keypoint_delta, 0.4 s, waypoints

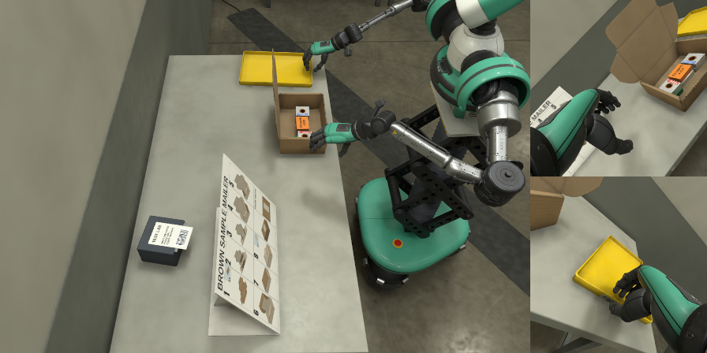R 194 1180 1555, -25 97 1, -97 -25 6, 18, tips 15 31 125, 21 64 126, 4 63 126, -13 64 121, -28 66 110. L 195 1033 961, -18 98 7, 92 19 -34, 69, tips 14 -5 124, 21 -89 125, 4 -89 125, -12 -90 122, -28 -91 108. Base. Camera 1208, 0 77 63, 100 0 0

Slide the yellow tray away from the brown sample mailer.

R501506499484497502514504500t500507500i500490500m500491500r500493500l501491499 L501500500503501497495499502t500500500i500500500m500500500r500500500l500500500 B500500500
